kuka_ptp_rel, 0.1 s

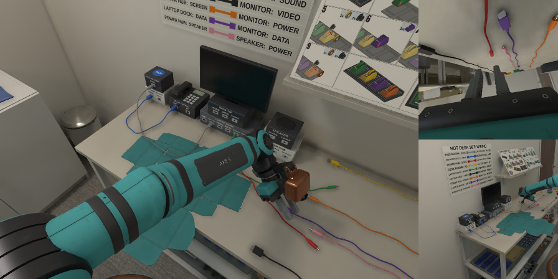R joints 3 3 111 -52 79 112, 636 -200 907, -11 -76 -64, 99 -13 0, 23. Camera 226 -213 1555, 53 43 -73, 66 -76 3

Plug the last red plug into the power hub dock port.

PTP_REL {A1 0.89, A2 0.28, A3 0.25, A4 -0.34, A5 -0.97, A6 -0.09}
